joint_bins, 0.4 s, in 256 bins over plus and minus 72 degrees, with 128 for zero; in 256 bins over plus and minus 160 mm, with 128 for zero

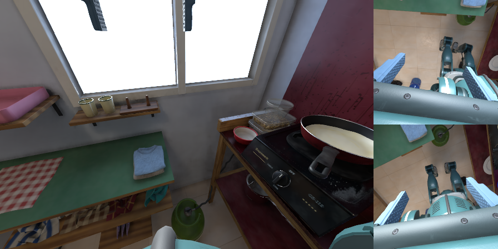R joints 145 2 -94 58 -40 115 -114, 352 14 563, 0 0 -100, 0 -100 0, 110. L joints -1 133 43 95 -37 115 -144, 290 299 534, 0 0 -100, 0 -100 0, 110. Torso joints 402. Base. Head -8 35. Camera 116 -13 547, 81 -11 -57, -14 -99 0

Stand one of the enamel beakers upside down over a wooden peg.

128 128 128 128 128 128 128 255 128 128 128 128 128 128 128 255 128 129 172 130 128 128
